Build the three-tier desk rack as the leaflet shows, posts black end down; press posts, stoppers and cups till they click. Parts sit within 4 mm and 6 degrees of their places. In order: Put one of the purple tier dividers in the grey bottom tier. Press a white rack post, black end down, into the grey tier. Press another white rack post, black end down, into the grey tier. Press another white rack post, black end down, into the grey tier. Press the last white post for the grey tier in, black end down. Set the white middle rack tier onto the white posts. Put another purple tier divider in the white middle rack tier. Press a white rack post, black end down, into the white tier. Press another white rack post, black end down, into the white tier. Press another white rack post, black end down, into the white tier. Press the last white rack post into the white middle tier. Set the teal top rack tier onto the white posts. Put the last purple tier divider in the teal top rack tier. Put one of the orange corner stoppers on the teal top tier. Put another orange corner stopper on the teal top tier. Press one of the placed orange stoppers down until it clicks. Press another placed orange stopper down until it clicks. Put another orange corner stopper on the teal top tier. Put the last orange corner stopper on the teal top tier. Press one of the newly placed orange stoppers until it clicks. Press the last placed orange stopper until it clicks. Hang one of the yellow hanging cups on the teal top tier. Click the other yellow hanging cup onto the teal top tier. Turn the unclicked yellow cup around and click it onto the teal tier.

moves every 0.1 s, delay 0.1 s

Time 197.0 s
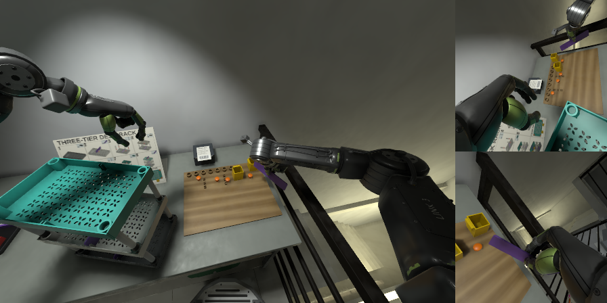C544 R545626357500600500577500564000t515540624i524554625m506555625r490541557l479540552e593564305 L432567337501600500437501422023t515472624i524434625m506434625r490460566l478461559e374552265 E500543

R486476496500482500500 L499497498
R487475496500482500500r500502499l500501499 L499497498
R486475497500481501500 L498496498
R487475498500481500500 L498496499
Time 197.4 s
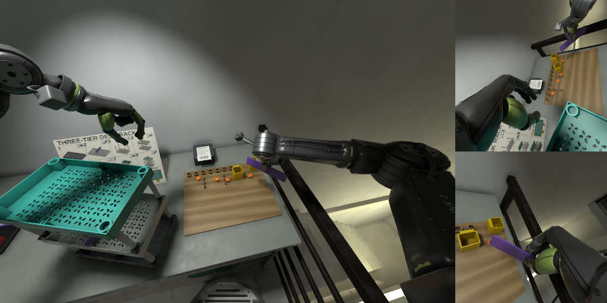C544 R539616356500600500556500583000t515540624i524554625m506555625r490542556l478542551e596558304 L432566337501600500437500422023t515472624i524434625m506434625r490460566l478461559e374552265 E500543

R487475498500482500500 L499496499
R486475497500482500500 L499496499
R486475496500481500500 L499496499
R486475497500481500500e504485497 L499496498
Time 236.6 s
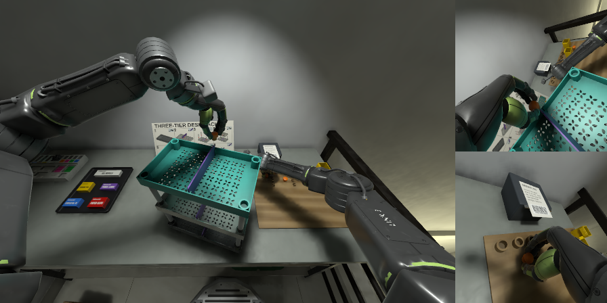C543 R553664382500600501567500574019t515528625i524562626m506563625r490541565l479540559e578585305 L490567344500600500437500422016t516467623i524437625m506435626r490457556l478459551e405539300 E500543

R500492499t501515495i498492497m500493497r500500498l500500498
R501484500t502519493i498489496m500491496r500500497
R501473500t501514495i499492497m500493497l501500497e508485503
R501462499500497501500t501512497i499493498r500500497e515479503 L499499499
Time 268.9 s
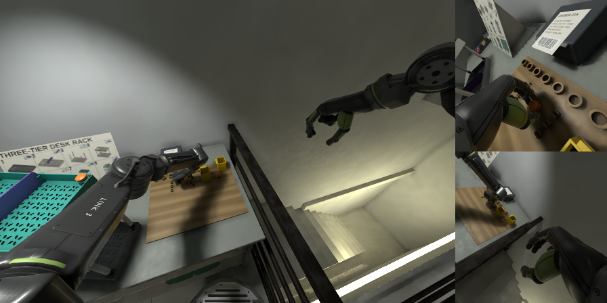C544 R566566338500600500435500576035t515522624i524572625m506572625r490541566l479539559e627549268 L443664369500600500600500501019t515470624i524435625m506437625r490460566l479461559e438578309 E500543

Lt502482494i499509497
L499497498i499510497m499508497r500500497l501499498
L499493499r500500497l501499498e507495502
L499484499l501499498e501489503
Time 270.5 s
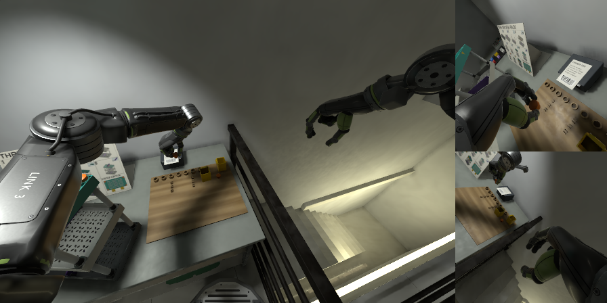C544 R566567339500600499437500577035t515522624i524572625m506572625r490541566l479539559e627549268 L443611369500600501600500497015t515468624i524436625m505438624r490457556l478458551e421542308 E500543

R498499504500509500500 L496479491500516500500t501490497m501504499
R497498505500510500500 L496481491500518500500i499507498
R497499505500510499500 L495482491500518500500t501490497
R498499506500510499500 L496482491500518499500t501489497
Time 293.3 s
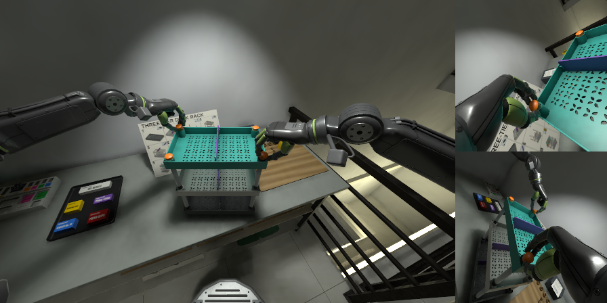C543 R529578333472595517416467544017t515530624i524562625m506562626r490543556l478542551e625558276 L454579371519595524444530423017t515469624i524436625m506438625r490457556l478458551e384543281 E500543

R497500501494500488500 L502500502489500508500
R494501503491500484500 L505500506486500511500
R493502504491500483500 L505500506485500512500
R495502502494500488500 L504500503489500509500
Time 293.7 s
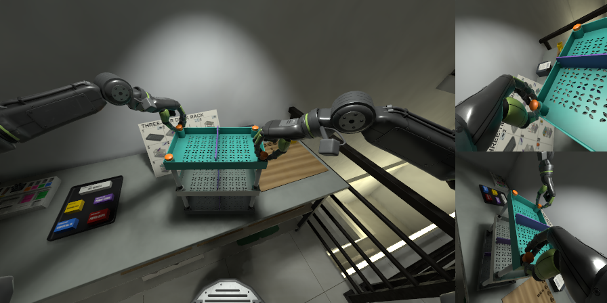C543 R528579334489599508412487546017t515530624i524562625m506562626r490543556l478542551e618554287 L454579372507599508441510420017t516469624i524436626m506438625r490457556l478458551e393538290 E500543

R498501500498500495500 L502501500
R500500498 L501500498
hold
R500500499500500500500
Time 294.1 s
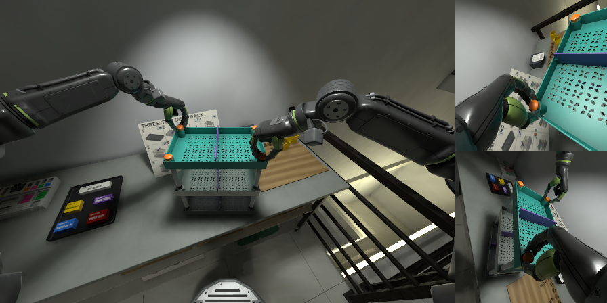C543 R527580334497600504412496546017t515530624i524562625m506562626r490543556l478542551e616553289 L455580372502600501441501419017t515469624i524436625m506438625r490457556l478458551e395537292 E500543

hold
hold
Lt501491498i498506498m501503499
Rt501506499i499495499m500497499 Lt501494499i499504499m500502500
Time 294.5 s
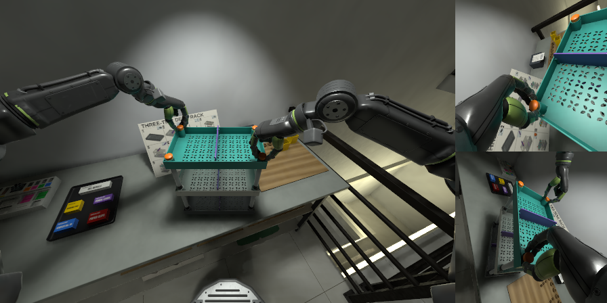C543 R527580334497600504412496546017t515530624i524562625m506562626r490543556l478542551e616553289 L455580373502600501441501419017t515469624i524436625m506438625r490457556l478458551e395537292 E500543

Rt500501500i500499500m500499500 Lt500499500i500501500m500501500
Rt500498500i500502500m500502500 Lt500502500i501498500m499499500
Rt500496500i500504500m500504500 Lt500504500i500496500m500496500
Rt500493500i500508500m500509500r500499501l500500501 Lt500507500i500493500m500493500r500500501l500500501
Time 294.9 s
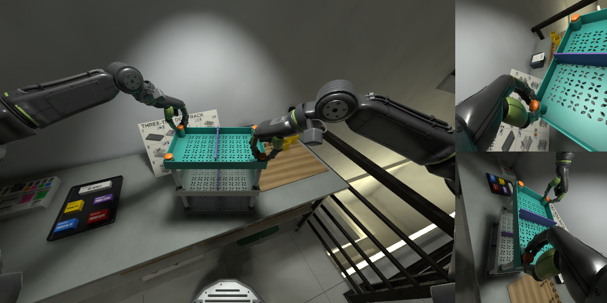C543 R527580334497600504411496546020t515529624i524563626m506563626r490543556l478542551e616553289 L455580373502600501441502419019t515470624i524435626m506437625r490457556l478458551e395537292 E500543

Rt500490500i500509499m500509499r500498503l501498503 Lt500510500i500493500m500491500r500502504l500501503
Rt500491500i500506499r500497505l500499503 Lt500510500i500496500m500494500r500501503
Rt500498501i500502500m500502500r500498506l501498505 Lt500509500r500502506l501502506
Rt500502500r500499504l500499503 Ll500501504
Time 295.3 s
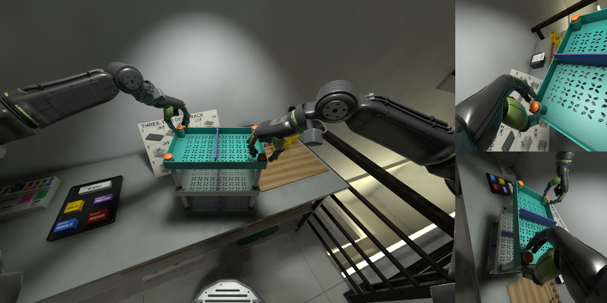C543 R527580334497600504411496546038t515519624i524572625m506572625r490541560l478540554e616553289 L455580373502600501441501419035t515478624i524428626m506428625r490458559l478460554e395537292 E500543

Rt500503500l500500503 Lm501500500r500500504l500500503
R499497499r500500502l500500502 L500498499t500500501r500500502l500500502
R500492499498500499500r500500502 L500493499t500497501r500500502
R498488500497500498500r500500502 L502489500500500501500t500496500r500500502
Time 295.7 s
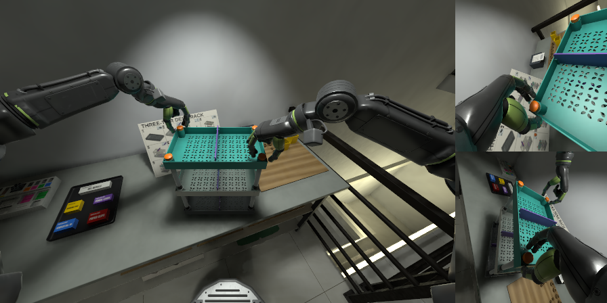C543 R527580334497600504411496546036t515521624i524572626m506572626r490540564l478540558e615552289 L455580372502600501441501419039t515482624i524428626m507428625r490459564l478460558e395537292 E500543

R492488504497500498500r500500502l501500501e488490512 L506488505r500500502l501500501
R487492507e486492514 L509492510e516494512
R487498507e487496512 L509498512
R489503505500500500500 L508503510500500500500
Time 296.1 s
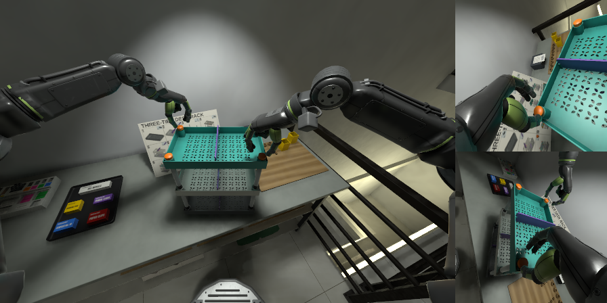C543 R523576336500600500411500546036t515521624i524572626m506572626r490540566l479539559e610549294 L458576376501600500441501419036t515479624i524428626m507428625r490459566l479461559e400534295 E500543

R494508502 L504508504
R499508500 L501507499
R500505499t500503500 L500505498t501497500
R502502499 L499502499
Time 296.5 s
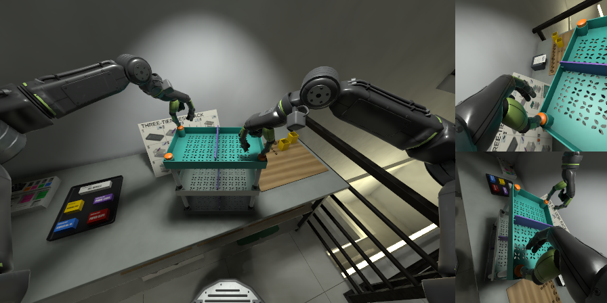C543 R521577338500600500412500547037t514520624i524572626m506572626r490540566l479539559e609549296 L459577378501600500441501419037t513480624i524428626m507428625r490459566l479461559e401535297 E500543

R507498497t501503501 L495499495t502498501
R512497493 L492498489
R513500490 L491500486
R511504490t500499500 L492504486
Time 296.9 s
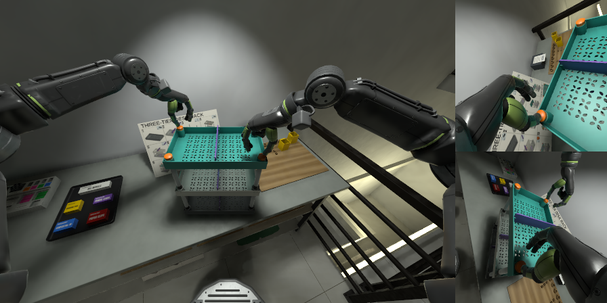C544 R524576335500600500411500546034t515523625i524572626m506572626r490540566l479539559e612550292 L457577375500600500441500419034t515477625i524428626m507428625r490459566l479461559e397535293 E500543

R506507494 L495507492t500501500
R502507499 L498508497
R500505501 L500505500
hold
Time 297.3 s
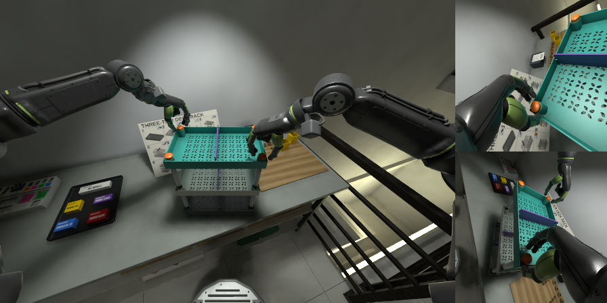C543 R527579334500600500411500546035t515522625i524572626m506572626r490540566l479539559e614551291 L455580373501600500441501419035t515478625i524428626m507428625r490459566l479461559e395536292 E500543

Lt499500499
hold
hold
Rt500504500i500497500m500497500 Lt500498500i500503500m500503500
Rt500507500i500494500m500494500 Lt500490500i500506500m500510500
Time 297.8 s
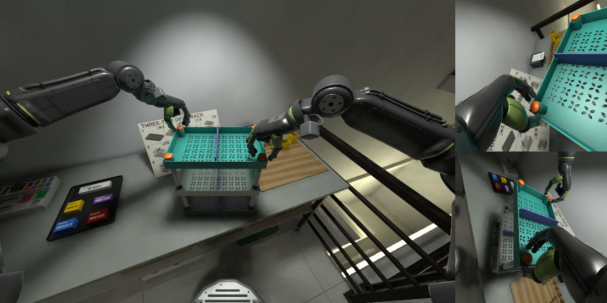C543 R527580334500600500411500546034t515522625i524571626m506571626r490540566l479539559e614551291 L455580373501600500441501419035t515478624i524428626m507428625r490459566l479461559e395536292 E500543

Lm500505500
Rt500506500i500494500m500494500 Lt500496500i500506500m500506500
Rt500503500i500497500m500497500 Lt500501500i500506500m500503500
Rt501510497i499496499m500496498r500500499 Lt501492498i499504499m499505498r500500499
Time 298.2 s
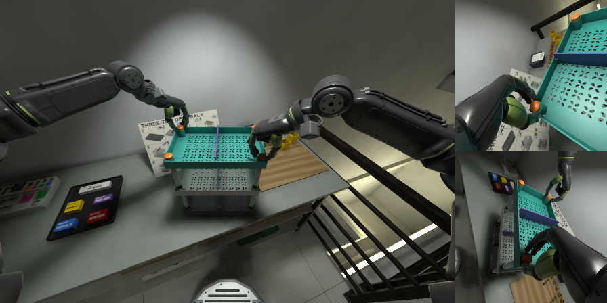C543 R527580334500600500411500546021t515528625i524564626m506564626r490540566l479539559e614551291 L455580373501600500441501419021t515472624i524436626m507437626r490459566l479461559e395536292 E500543

Rt502517495i499494498m500494497r500500497l500500497 Lt502480494i498508497m499509496r500500497l500500498
Rt501514495i499495498m500496497 Lt503471489i498511495m499512494
Rt502515495i499493498m500496498r500500497 Lt503478492i499510496m500509496r500500497l500500497
R499498499t502517494i499492497m500495498r500500497l501501498 L501498498t503478493i499511497m500511496r500500497
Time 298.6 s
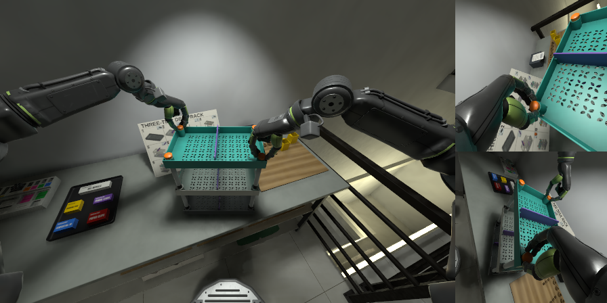C543 R527580334500600500411500546017t515531624i523563625m506562624r490540563l479540556e614551291 L455580373501600500441500419016t514469623i523437625m506439624r490459563l479461557e395537292 E500543

R500496499t502520493i499491497m500493498l501501498 L501496498l501499498
R499494499t502521492i499490496m500493497r500500497l500501498 L502495499t503480493m499510496r500500497l501499498
R499494499t502522492i498489497m500492497r500500497l500500498 L502494499t503481494i498509497m499509496l500499498
R499495499l500500498 Lt502484495i499507497m500507497r500500497l500500498
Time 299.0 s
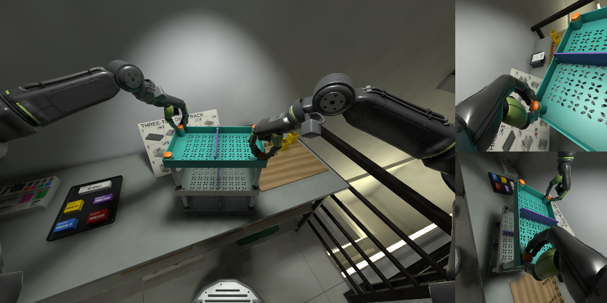C543 R527579334500600500411500546016t515531624i524563625m506562624r490540559l479541554e614551291 L455579373501600500441500419016t514469624i524438625m505439625r491459560l479460554e396536292 E500543

Rr500501498l500501498 L501496498t502487496i499506498m500506497l500500498
Rt502520493i499490497m499493497r500501498l500501498 Lt502488496r499499497l500500498
Rt502519494i499491497m499494498 Lt502488497m500506498
Rt502517494i499492497m500495498r499501499 Lt502486496i499507498m500507497l500499499
